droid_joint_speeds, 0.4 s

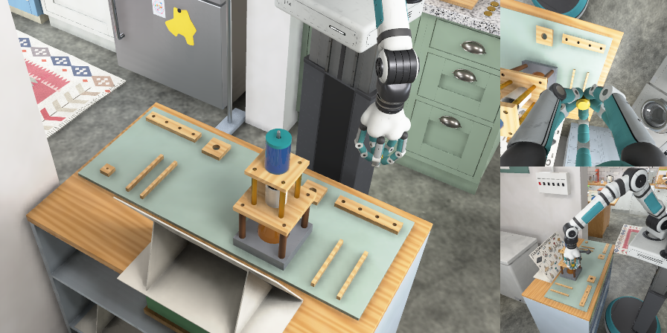R joints -54 37 91 0 52 -10, 408 475 310, 0 1 -100, 45 89 0, 16, tips 0 -15 146, 13 -4 146, 9 13 146, -11 14 146, -16 -6 146. Torso joints 933. Base. Camera 1360 1018 1333, -50 -50 -71, -72 69 2

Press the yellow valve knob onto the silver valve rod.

[0.10, -0.20, -0.08, 0.01, 0.30, -0.32, 0.99, 0.000, 0.000, 0.000, 0.000, 0.000, 0.000, 0.000, 0.000, 0.000, 0.000, 0.000, 0.000, 0.000, 0.000, 0.000, 0.000, 0.000, 0.000, 0.000]
